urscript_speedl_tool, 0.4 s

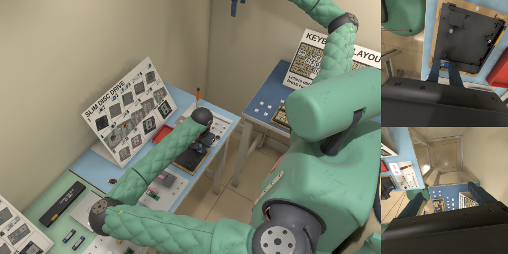R 215 753 1288, 0 100 0, 44 0 90, 110. L 50 1149 800, 0 100 0, -84 0 54, 21. Camera 1978, 0 78 63, 100 0 0

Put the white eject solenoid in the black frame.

speedl(in_tool([0.000, 0.000, 0.000, 0.00, 0.00, 0.00]), a=5) # right
rq_move(0) # right
speedl(in_tool([0.002, 0.004, 0.001, 0.00, 0.00, 0.00]), a=5) # left
rq_move(171) # left
